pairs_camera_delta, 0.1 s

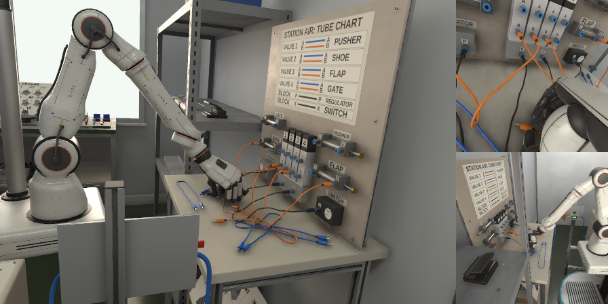R 0 178 1167, 2 87 49, 95 14 -28, 10, tips 25 44 154, 25 89 157, 9 62 105, -14 57 94, -31 56 84. Base. Camera 1311, 8 -97 -24

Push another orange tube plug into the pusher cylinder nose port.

position x=+1 y=-3 z=+2 grip=+1 thumb thumb_x=-1 thumb_y=+0 thumb_z=+0 index index_x=+0 index_y=+0 index_z=+0 middle middle_x=+0 middle_y=+0 middle_z=+0 ring ring_x=+0 ring_y=+0 ring_z=+0 little little_x=+0 little_y=+0 little_z=+0 | base forward=+0 left=+0 turn_left=+0.0
